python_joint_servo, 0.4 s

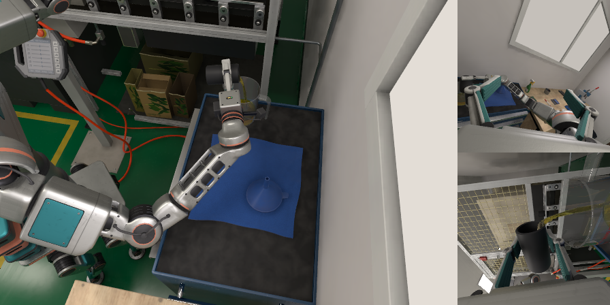R joints 48 38 -24 75 -78 63 4, 740 -246 216, 50 87 -1, 8 -6 -99, 58. L joints 83 15 -26 127 -125 82 22, 353 -50 531, 20 -98 -7, -95 -21 25, 144. Torso joints 335. Camera 335 -862 949, 28 43 -86, 83 -56 -1
right.servo_j([0.841, 0.662, -0.417, 1.313, -1.357, 1.107, 0.072])
right.gripper.move(0.058)
left.servo_j([1.446, 0.269, -0.446, 2.217, -2.184, 1.440, 0.382])
left.gripper.move(0.144)
torso.move(0.335)

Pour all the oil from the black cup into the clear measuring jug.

right.servo_j([0.853, 0.650, -0.420, 1.262, -1.313, 1.118, 0.271])
right.gripper.move(0.048)
